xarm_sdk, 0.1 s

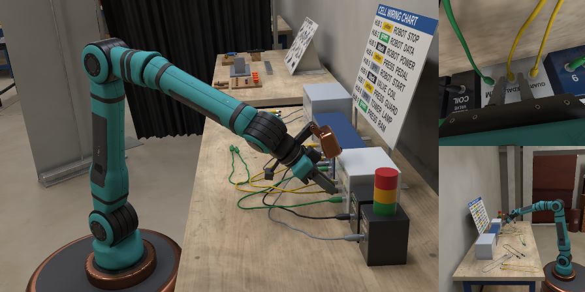R 785 -291 63, 70 8 -71, -11 99 1, 26. Base. Camera 674 -1350 608, -14 92 -37, 99 12 -8
arm.set_servo_cartesian([784.9, -291.4, 62.9, 179.5, 44.6, -174.1])
arm.set_gripper_position(197)
base.move(0.0, 0.0, 0.0)

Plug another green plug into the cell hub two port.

arm.set_servo_cartesian([762.1, -281.8, 88.7, 179.4, 45.0, -171.6])
